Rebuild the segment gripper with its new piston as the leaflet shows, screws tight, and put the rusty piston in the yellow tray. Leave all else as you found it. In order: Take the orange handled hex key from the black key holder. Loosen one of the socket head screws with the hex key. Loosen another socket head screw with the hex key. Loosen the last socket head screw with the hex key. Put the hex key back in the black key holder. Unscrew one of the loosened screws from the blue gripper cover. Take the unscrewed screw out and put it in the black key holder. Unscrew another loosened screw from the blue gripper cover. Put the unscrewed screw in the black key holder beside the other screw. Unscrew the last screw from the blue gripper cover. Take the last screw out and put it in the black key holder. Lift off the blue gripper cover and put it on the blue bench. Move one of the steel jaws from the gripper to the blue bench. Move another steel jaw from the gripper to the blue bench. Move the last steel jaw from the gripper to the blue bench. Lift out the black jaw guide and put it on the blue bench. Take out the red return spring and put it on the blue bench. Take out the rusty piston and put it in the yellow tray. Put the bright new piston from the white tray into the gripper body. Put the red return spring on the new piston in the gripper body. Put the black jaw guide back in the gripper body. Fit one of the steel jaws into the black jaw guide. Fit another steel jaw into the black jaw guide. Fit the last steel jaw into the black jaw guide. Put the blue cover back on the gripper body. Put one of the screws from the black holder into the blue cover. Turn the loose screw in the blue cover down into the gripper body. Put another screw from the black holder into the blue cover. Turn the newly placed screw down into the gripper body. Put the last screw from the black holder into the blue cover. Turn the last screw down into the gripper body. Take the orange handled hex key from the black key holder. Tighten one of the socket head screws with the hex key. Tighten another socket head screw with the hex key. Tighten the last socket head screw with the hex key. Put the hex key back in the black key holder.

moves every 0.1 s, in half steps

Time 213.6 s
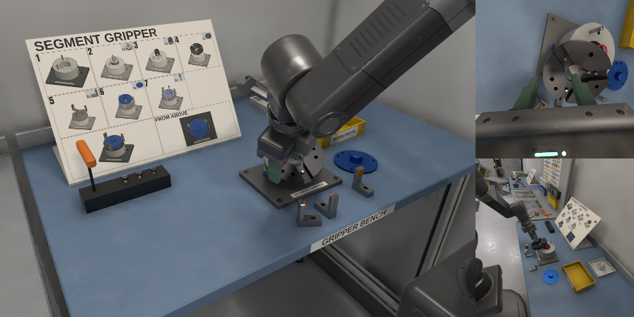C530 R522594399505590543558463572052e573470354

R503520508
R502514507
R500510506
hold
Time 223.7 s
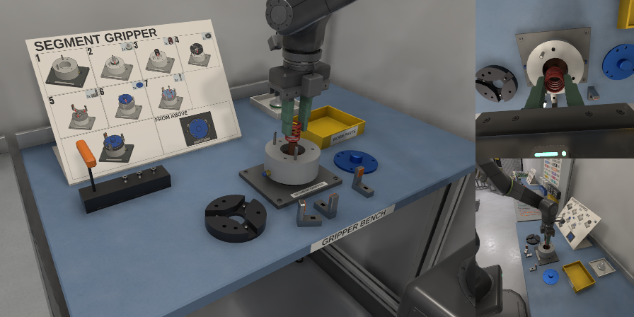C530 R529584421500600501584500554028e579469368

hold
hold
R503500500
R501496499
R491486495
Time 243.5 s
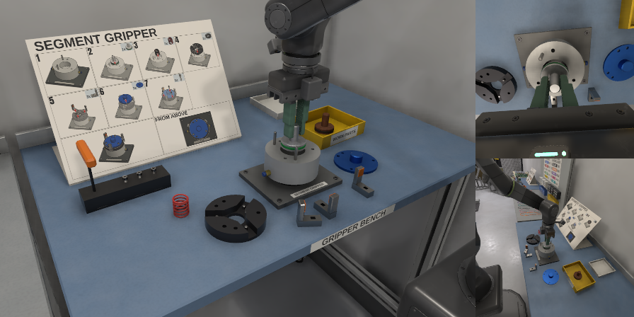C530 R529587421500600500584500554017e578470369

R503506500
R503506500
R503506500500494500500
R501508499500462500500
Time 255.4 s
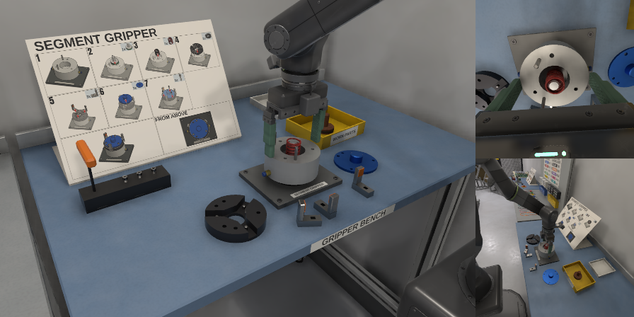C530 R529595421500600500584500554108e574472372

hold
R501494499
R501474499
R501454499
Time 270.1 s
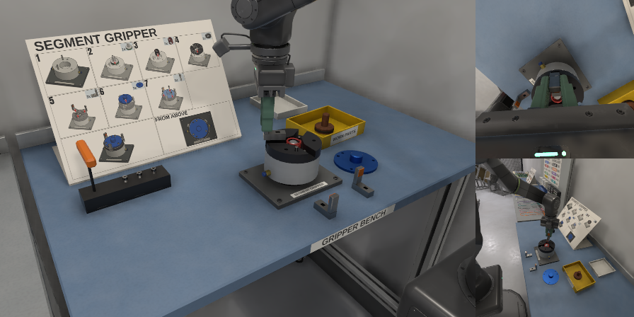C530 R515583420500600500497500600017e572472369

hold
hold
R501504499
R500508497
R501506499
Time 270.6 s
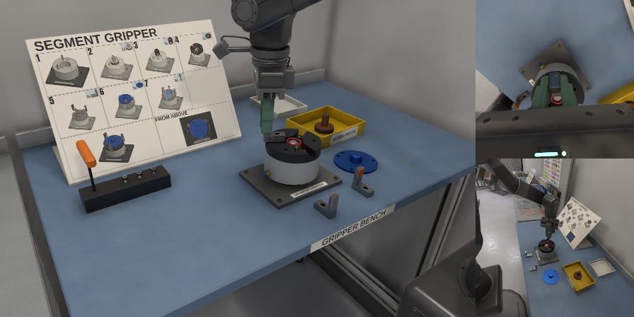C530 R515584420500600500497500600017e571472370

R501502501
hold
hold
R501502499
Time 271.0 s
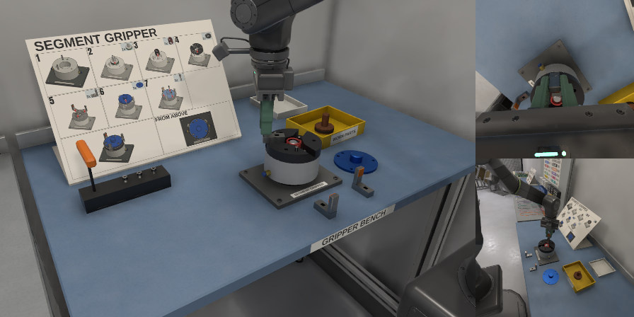C530 R514585420500600500497500600017e571473370

R501504499
R501504499
hold
hold
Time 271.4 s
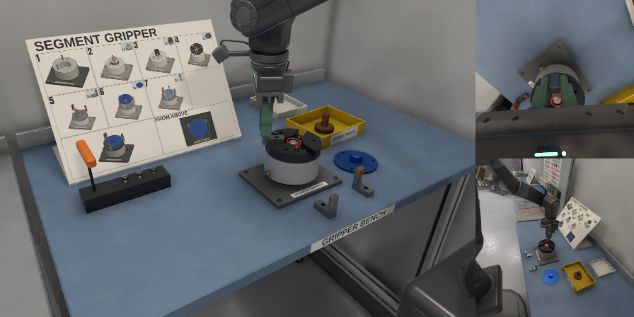C530 R514586420500600500497500600017e570473370

hold
R503506497500498506500
R503514497499498510500
R503510497500500508500
hold
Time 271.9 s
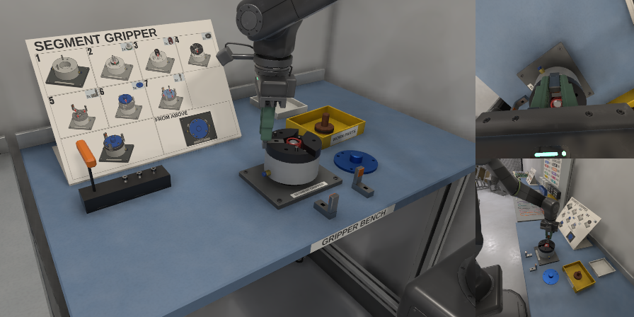C530 R514588420495600500496500600017e571473370

hold
hold
R501502499500500500525
hold
hold
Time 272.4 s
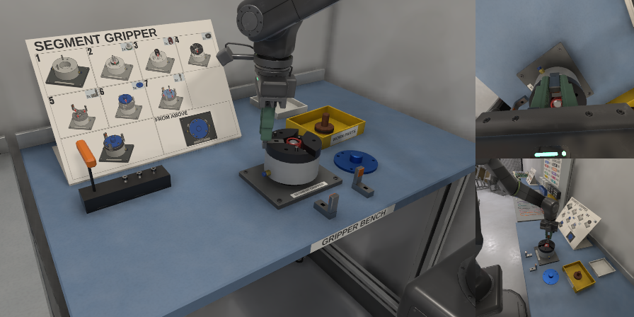C530 R514588420496600501496499600017e571473370

R501502499499500501500
hold
hold
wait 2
R501486499
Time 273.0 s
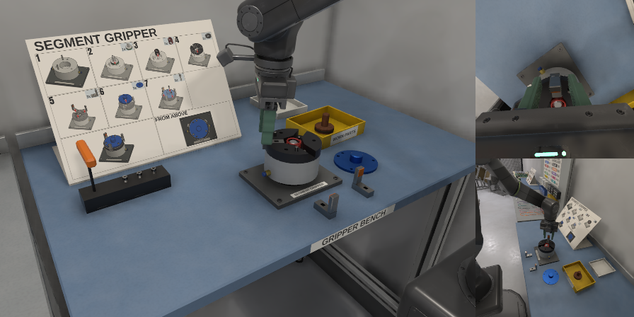C530 R514588420495600500496500600042e571473370

R501464499
R506450497500504500500
R513448498500510500500
R530462495500520500500
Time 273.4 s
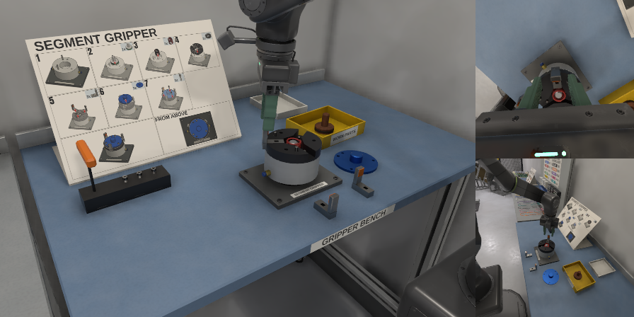C530 R515579420495600500500500600042e576470368

R554480493500532497500
R579496489498544496500
R594508488498552496500
R601516486498554496500
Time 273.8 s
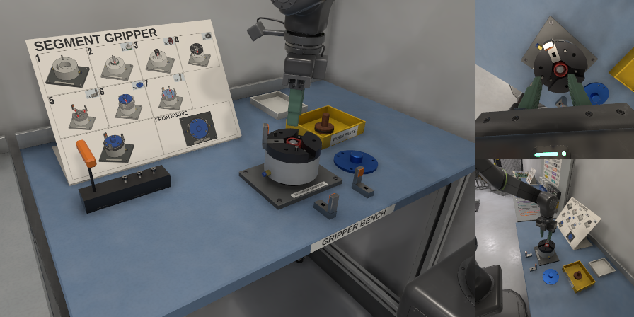C530 R528577418497600501525500597042e586467363

R601524486498554496500
R596532486498554496500
R592538488499556499500
R586544491499554499500
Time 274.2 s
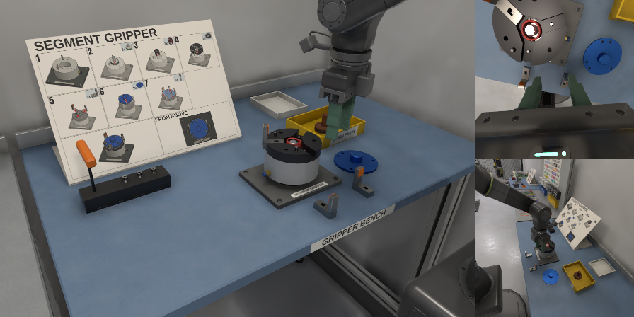C530 R551585415499600500566500575042e594465360

R575550494500548500500
R552550494501536499500
R525546496501522499500
R507532498500510500500
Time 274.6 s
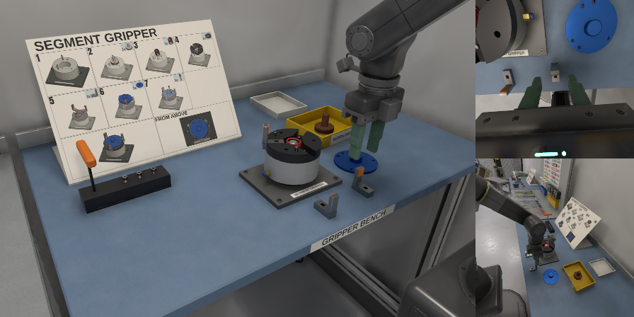C530 R563595414500600500584500555042e593466363

R501516499
R500502500
hold
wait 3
R500500500
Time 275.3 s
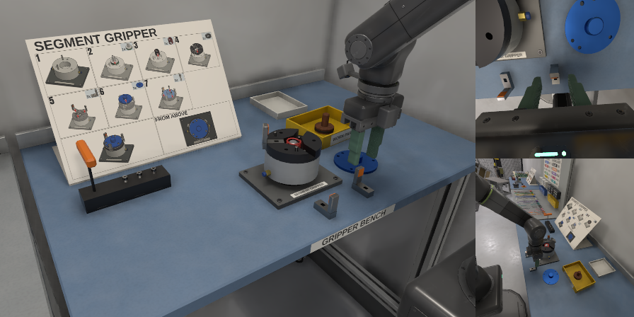C530 R563597414499600500584500554042e592466364

hold
hold
R500516500
R499534499
R500542497
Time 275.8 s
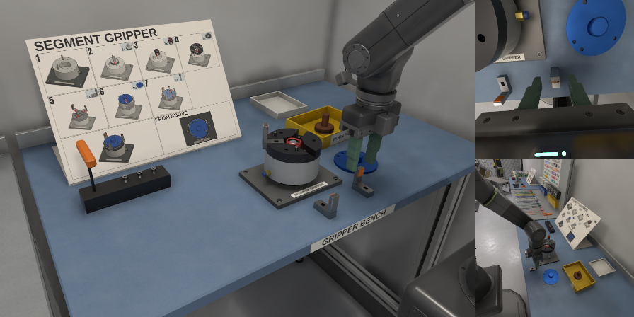C530 R562602414499600500584500554042e589467367

R503540497
R503534497
R500524497
R500512497
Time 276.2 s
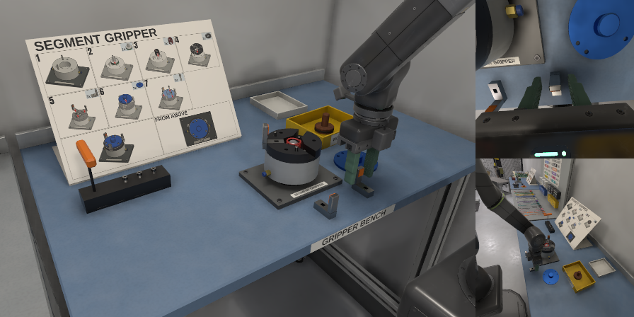C530 R562608414499600500584500554042e583469372

R501504499
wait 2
R500498500500500500460
R500498500500500500460
R501500499500500500460
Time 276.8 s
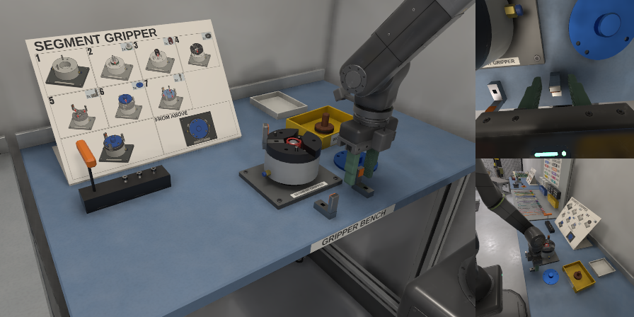C530 R562609414499600500584500554038e583470373

R501500499500500500461
hold
hold
R500496500
R500478500
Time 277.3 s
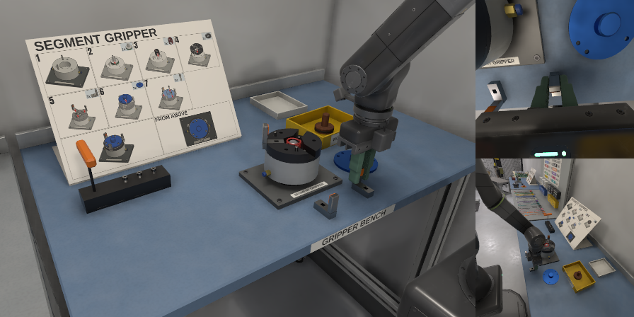C530 R562608414500600500584500554017e583470373

R501458499
R501450499
R501456501
R501474501
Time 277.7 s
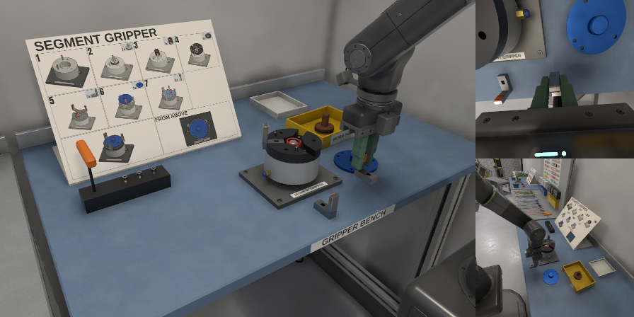C530 R563599414499600500584500554017e590467366

hold
hold
hold
R497478500500514500500
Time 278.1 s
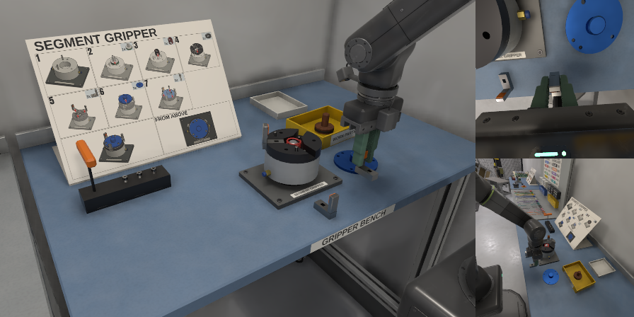C530 R563598414500600500584500554017e591466365

R493456504500530500500
R481434512500546500500
R465422522500558500500
R449426537499564499500
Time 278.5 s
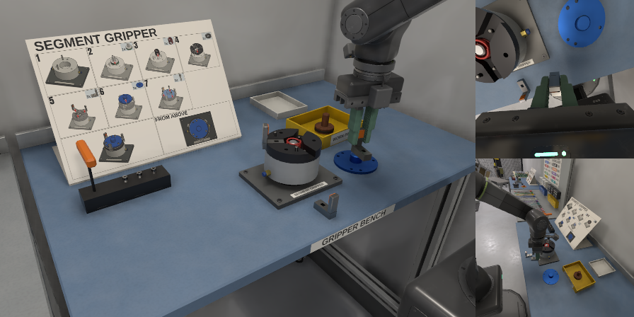C530 R558586417500600500597500524017e597465359

R435442548499568499500
R424464557500568500500
R421484560501566501500
R432508551500558500500
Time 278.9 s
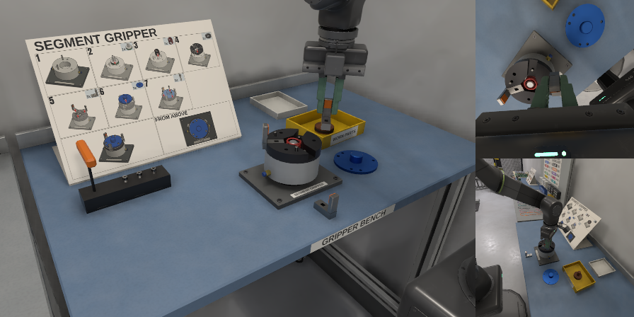C530 R543577428500600500597500475017e588467366

R447522541500546500500
R471528522501528501500
R492528506501512501500
R501516499501504501500
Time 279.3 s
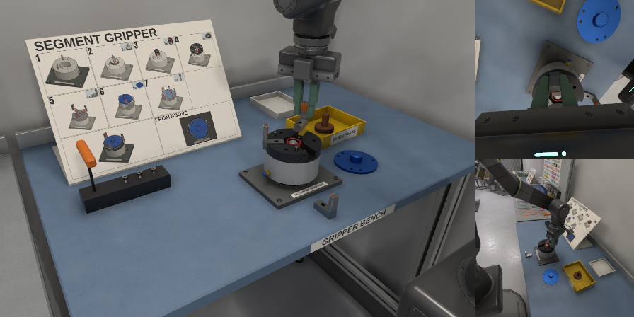C530 R535583434501600500588499453017e580470373

hold
hold
hold
hold
R503498497
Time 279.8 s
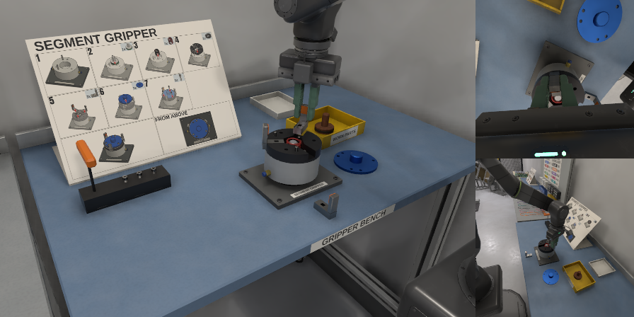C530 R535584434500600500588500452017e580470373

hold
R503498497
hold
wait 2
R501504499
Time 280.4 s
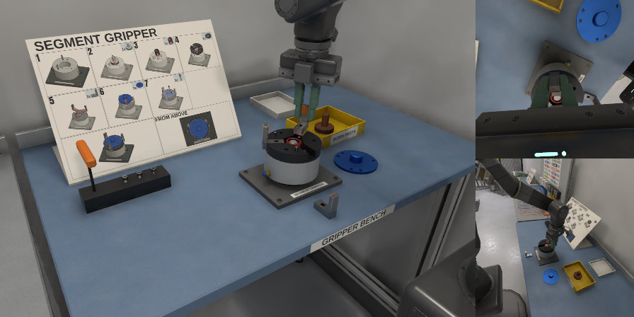C530 R536584433500600500588500452017e580470373

R501510499
R501508499
R500502500
R500502500
R499504501
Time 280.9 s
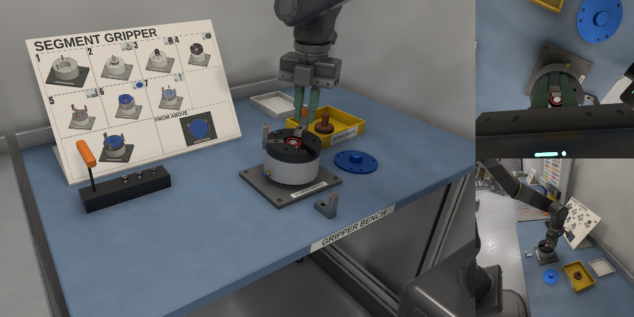C530 R536585433500600500588500452017e579471374

R500506500
R500510500
R501504499
hold
